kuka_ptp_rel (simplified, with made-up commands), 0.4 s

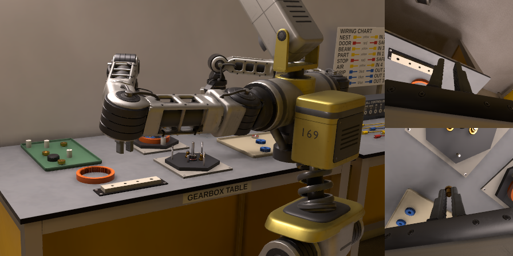R joints 92 45 -87 96 -88 95 -73, 471 -206 974, 0 -1 -100, 82 57 0, 11. L joints 113 82 -97 126 102 -101 42, 320 330 1021, 0 0 -100, 4 100 0, 20. Torso joints 397. Base. Camera -666 1165 1409, 65 -72 -25, -73 -68 4

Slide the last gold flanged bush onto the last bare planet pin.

R: PTP_REL {A1 2.31, A2 -12.69, A3 -0.32, A4 -0.71, A5 2.31, A6 0.31, A7 12.14}
R: GRIP(0.0)
